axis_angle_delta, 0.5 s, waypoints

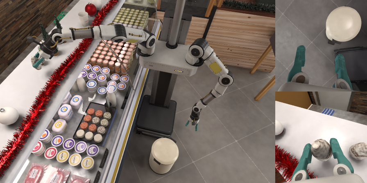R 532 -686 1319, 53 -61 -59, -76 -65 0, 41. L 315 298 650, 40 2 -92, -37 -91 -18, 71. Camera 1104 2 2007, -60 -13 -79, -24 97 3

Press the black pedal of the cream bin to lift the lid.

right position: -1.6 1.9 3.3; rotation: 0.30 0.95 0.03 0.5; gripper: 3.1
left position: 0.0 0.0 0.0
